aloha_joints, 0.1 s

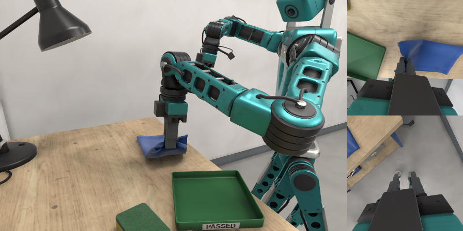R joints 108 24 -96 114 95 -80 71, 392 -21 154, 20 9 -98, 31 -95 -2, 34. L joints 29 68 -20 113 72 -106 64, 391 392 71, 6 6 -100, 57 -82 -1, 7. Torso joints 223. Camera 201 940 354, 29 -90 -33, -95 -31 0
[0.511, 1.192, -0.348, 1.974, 1.250, -1.846, 1.110, 0.08, 1.888, 0.419, -1.675, 1.982, 1.652, -1.389, 1.244, 0.36, 0.223]

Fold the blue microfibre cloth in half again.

[0.753, 1.085, -0.529, 1.936, 1.207, -2.004, 1.180, 0.00, 1.886, 0.420, -1.677, 1.984, 1.649, -1.387, 1.245, 0.36, 0.224]
